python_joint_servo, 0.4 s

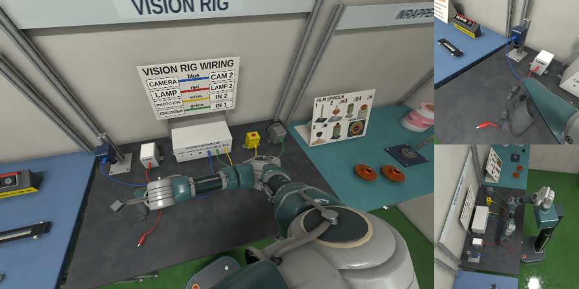R joints 42 26 -76 115 24 -68 88, 407 127 116, -20 45 -87, 98 11 -17, 10, tips 17 29 106, 18 65 107, 6 44 74, -10 40 66, -21 39 59. Torso joints 845. Base. Camera 121 -39 712, 57 -30 -77, -47 -88 0
arm.servo_j([0.727, 0.448, -1.325, 2.007, 0.424, -1.195, 1.544])
arm.gripper.move(0.010)
arm.move_thumb(0.017, 0.029, 0.106)
arm.move_index(0.018, 0.065, 0.107)
arm.move_middle(0.006, 0.044, 0.074)
arm.move_ring(-0.010, 0.040, 0.066)
arm.move_little(-0.021, 0.039, 0.059)
torso.move(0.845)
base.move(0.000, 0.000, 0.000)

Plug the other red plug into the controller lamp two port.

arm.servo_j([0.765, 0.427, -1.432, 1.978, 0.420, -1.086, 1.337])
arm.move_ring(-0.010, 0.041, 0.065)
arm.move_little(-0.021, 0.039, 0.060)
